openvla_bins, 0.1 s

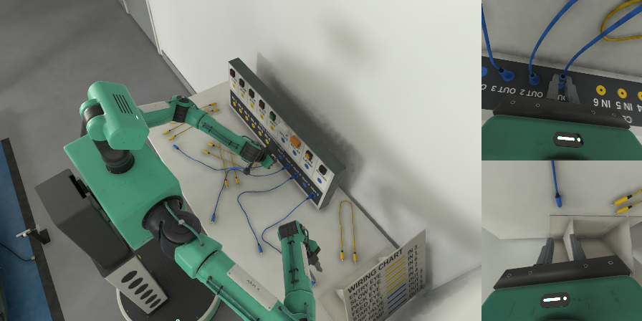R 271 408 1191, 48 78 39, 65 -62 44, 33. L 151 -4 1531, 54 15 83, -54 -69 47, 13. Base. Camera 2127, 0 -57 -82

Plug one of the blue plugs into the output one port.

128 128 128 128 128 128 78 130 127 128 128 128 128 0 128 128 128
